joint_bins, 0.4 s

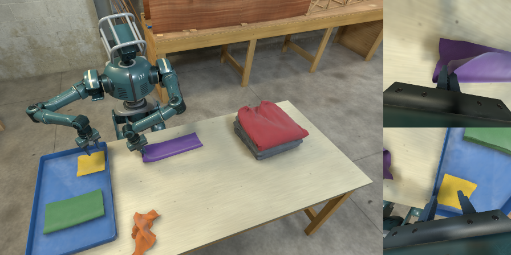R joints 78 68 -74 122 -91 97 23, 378 -283 966, 0 0 -100, 50 -86 0, 50. L joints 87 -1 -109 89 -91 87 -86, 370 -23 843, -2 27 -96, -6 96 27, 3. Torso joints 387. Base. Camera 1320 -39 1938, -68 23 -70, 32 95 0

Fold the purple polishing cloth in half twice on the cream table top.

128 128 128 128 128 128 128 115 121 111 121 106 129 135 125 0 128 128 128 128
